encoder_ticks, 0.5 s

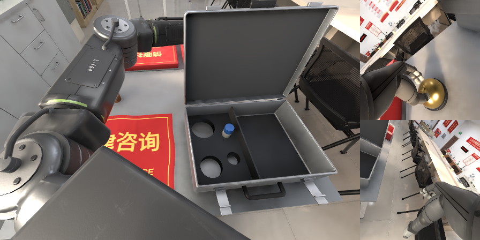R joints 81 110 -49 120 101 -80 14, 346 -451 1031, 0 0 -100, 100 0 0, 81, tips 13 -10 103, 18 89 104, 3 89 105, -11 90 102, -24 88 86. L joints 96 32 -107 62 116 -45 -24, 674 160 839, 0 0 -100, -71 71 0, 30, tips 13 -18 104, 20 -61 105, 6 -61 105, -8 -34 56, -18 -32 50. Torso joints 581. Base. Head 30 55. Camera 115 35 1240, 49 29 -82, 50 -87 0
2968,3295,1489,3410,3193,1137,2212,81,13,-10,103,18,89,104,3,89,105,-11,90,102,-24,88,86,3141,2412,826,2751,3365,1537,1777,30,13,-18,104,20,-61,105,6,-61,105,-8,-34,56,-18,-32,50,581,0,0,2048,2390,2674

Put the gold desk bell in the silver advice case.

2968,3295,1489,3410,3193,1137,2211,81,13,-10,103,18,89,104,3,89,105,-11,90,102,-24,88,86,3141,2411,825,2751,3365,1538,1778,18,13,-24,104,20,-54,105,6,-53,105,-8,-34,56,-18,-32,50,581,0,0,2048,2389,2674
